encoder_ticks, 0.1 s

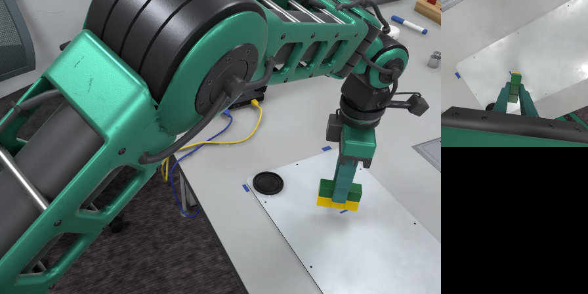R joints -55 47 19 73 28 58 33, 593 582 78, 0 0 -100, 20 -98 0, 24. Camera 600 -19 667, -28 70 -66, 93 38 0
1422,2587,2263,2881,2362,2705,2422,24

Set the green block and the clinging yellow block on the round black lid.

1407,2579,2276,2897,2371,2697,2441,15
